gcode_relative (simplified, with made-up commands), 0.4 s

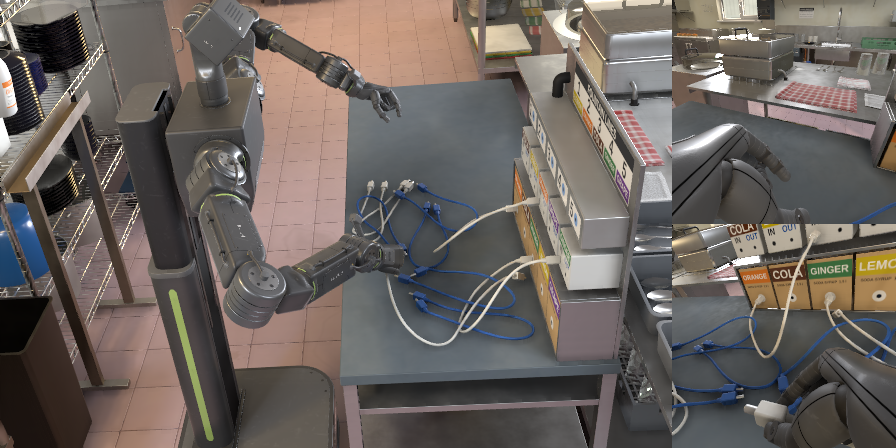R 398 -121 110, -23 74 -63, 97 13 -20, 4, tips 12 28 104, 13 52 105, 5 38 53, -8 35 47, -18 35 43. L 446 355 228, 42 -50 -76, -77 -64 0, 17, tips 13 -19 104, 13 -60 105, 5 -37 62, -8 -34 56, -18 -33 50. Base. Camera 410 -1585 1178, -6 83 -55, 100 2 -9

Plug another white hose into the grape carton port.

T1 G91 G1 X8.3 Y-40.2 Z14.6 A-1.4 B4.3 C-13.4 S0.0
